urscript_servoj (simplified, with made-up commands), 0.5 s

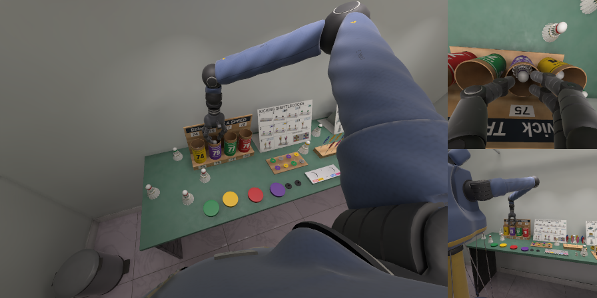R joints 106 33 -119 106 -65 7 70, 751 -166 202, 1 3 -100, 0 100 3, 29, tips 0 -26 177, 15 25 178, -15 25 179. Torso joints 782. Base. Camera 133 -29 815, 63 -20 -75, -30 -95 0
servoj([1.8477, 0.5830, -2.0805, 1.8427, -1.1427, 0.1274, 1.2264])
rq_move(207)
set_thumb([0.000, -0.026, 0.177])
set_index([0.015, 0.025, 0.178])
set_middle([-0.015, 0.025, 0.179])
set_torso([0.782])
set_base([0.000, 0.000, 0.0000])

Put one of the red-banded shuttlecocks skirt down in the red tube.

servoj([1.8705, 0.5862, -2.0579, 1.8818, -1.1673, 0.1384, 1.2616])
rq_move(187)
set_thumb([0.000, -0.034, 0.177])
set_index([0.015, 0.033, 0.178])
set_middle([-0.015, 0.033, 0.179])
